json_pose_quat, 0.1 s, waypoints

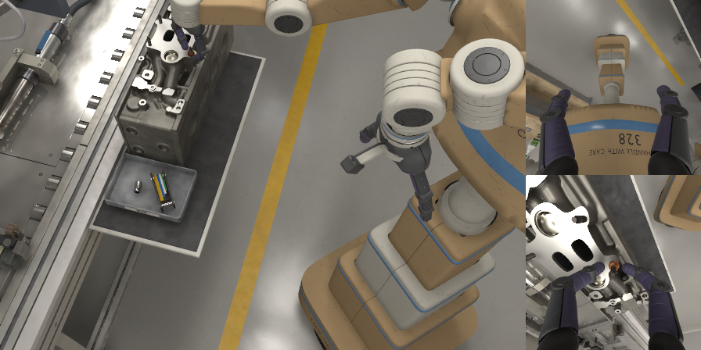R 377 -632 1105, 4 -4 -100, -21 98 -5, 25, tips 0 -21 145, 0 21 146. L 313 -25 1416, -18 0 -98, 0 -100 0, 126, tips 0 75 146, 0 -74 147. Camera 681 193 2117, -25 -39 -88, -86 50 2
{"right": {"position": [0.377, -0.632, 1.105], "rotation": [0.018, -0.104, 0.994, -0.021], "gripper": 0.025, "thumb": [0.000, -0.021, 0.145], "index": [0.000, 0.021, 0.146]}, "left": {"position": [0.313, -0.025, 1.416], "rotation": [0.001, -0.996, 0.000, 0.091], "gripper": 0.126, "thumb": [0.000, 0.075, 0.146], "index": [0.000, -0.074, 0.147]}}

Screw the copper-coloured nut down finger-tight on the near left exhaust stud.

{"right": {"position": [0.377, -0.631, 1.106], "rotation": [0.013, -0.317, 0.948, -0.025], "gripper": 0.026, "thumb": [0.000, -0.021, 0.146]}, "left": {"position": [0.314, -0.024, 1.416], "rotation": [0.000, -0.996, -0.001, 0.094]}}
